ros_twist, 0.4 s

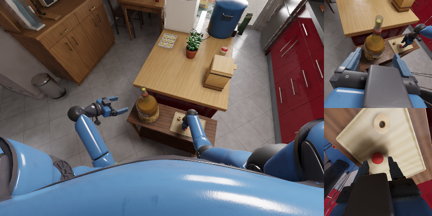R 441 -217 776, 0 0 -100, 69 -72 0, 57. L 469 224 1124, 53 -63 -57, -77 -64 0, 94. Camera 95 -3 1752, 47 -2 -88, -4 -100 0

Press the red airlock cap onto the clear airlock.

right_twist: {linear: {x: -0.002, y: 0.000, z: -0.016}, angular: {x: 0.00, y: 0.00, z: 0.00}}
right_gripper: {position: 0.050}
left_twist: {linear: {x: 0.000, y: 0.000, z: 0.000}, angular: {x: 0.00, y: 0.00, z: 0.00}}
left_gripper: {position: 0.094}
